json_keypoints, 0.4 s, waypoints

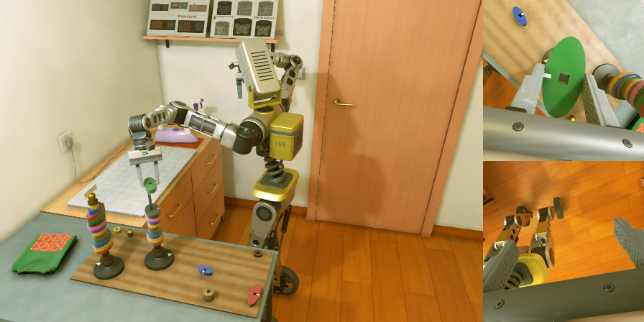R 273 -297 1256, 0 0 -100, 0 -100 0, 110. L 242 600 1202, -26 27 -93, 73 68 0, 43. Base. Camera -535 1504 1894, 37 -80 -47, -91 -41 -2
{"right": {"points": [272.6, -297.2, 1375.8, 272.7, -232.2, 1255.8, 272.5, -362.2, 1255.8]}, "left": {"points": [273.2, 567.6, 1313.6, 265.5, 622.2, 1202.3, 219.2, 578.8, 1202.4]}, "base": [0.0, 0.0, 0.000]}

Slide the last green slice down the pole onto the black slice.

{"right": {"points": [272.6, -297.4, 1375.8, 272.7, -232.4, 1255.8, 272.5, -362.4, 1255.8]}, "left": {"points": [276.4, 577.6, 1299.1, 268.4, 631.9, 1187.9, 222.9, 589.3, 1187.8]}}
